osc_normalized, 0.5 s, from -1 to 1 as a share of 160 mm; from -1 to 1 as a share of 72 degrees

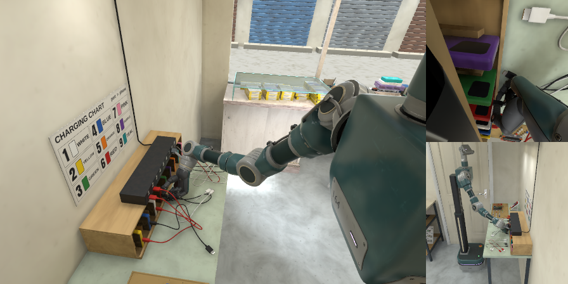R 545 -355 47, 53 84 -13, -19 -4 -98, 1, tips 16 35 105, 19 59 108, 7 44 69, -10 41 60, -22 40 54. Base. Camera 291 279 731, 8 -84 -54, -99 -12 3

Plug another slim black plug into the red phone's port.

[-0.121, 0.013, 0.016, 0.000, 0.000, 0.000, 0.85, 0.003, -0.002, -0.001, 0.001, 0.015, -0.005, 0.000, -0.006, 0.023, 0.001, -0.003, 0.016, -0.001, -0.002, 0.009, 0.000, 0.000, -0.001]
